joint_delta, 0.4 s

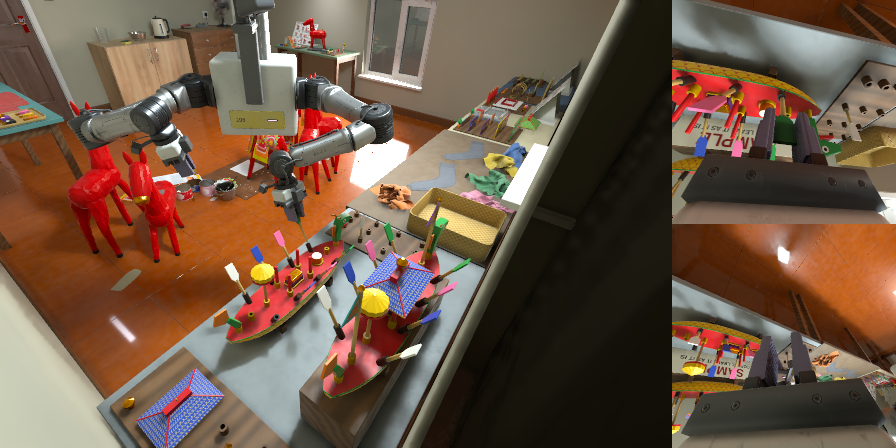R joints 80 42 -65 108 -79 100 150, 473 -158 1080, -13 24 -96, -99 -14 10, 20. L joints 93 33 -107 110 73 -85 129, 507 157 935, 19 23 -95, -77 64 0, 23. Torso joints 321. Base. Camera 1337 208 1552, -78 8 -62, 6 100 4

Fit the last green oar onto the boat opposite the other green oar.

R500500500500500500500501 L494498496495487503506478
